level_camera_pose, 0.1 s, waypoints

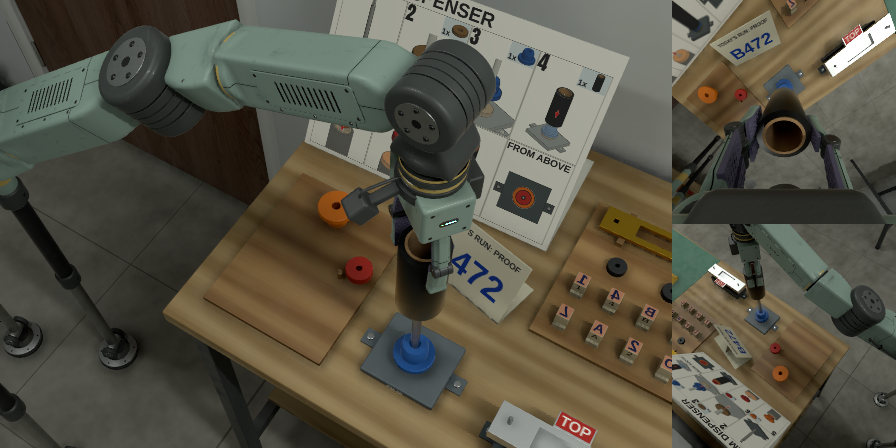R 66 721 438, 0 100 1, 32 1 -95, 56. Camera 1005, -3 83 55, 100 4 0
R516680360500600501532501405056

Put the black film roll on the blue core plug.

R516686360501600500533500405047
